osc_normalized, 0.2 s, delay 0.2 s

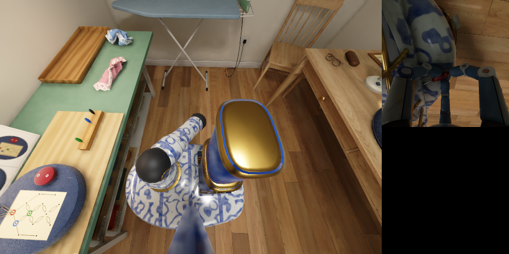R 46 -222 264, 0 0 -100, -47 -88 0, 21, tips 0 -17 133, 16 9 133, -17 10 133. Base. Head -92 63. Camera -62 88 1404, -1 -45 -89, -100 3 0

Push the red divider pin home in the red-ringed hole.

[0.000, 0.000, 0.000, 0.000, 0.000, 0.000, 0.85, 0.000, -0.003, -0.006, -0.001, -0.002, -0.013, -0.002, -0.002, -0.012, 0.000, 0.000, 0.000, 0.000, 0.000]
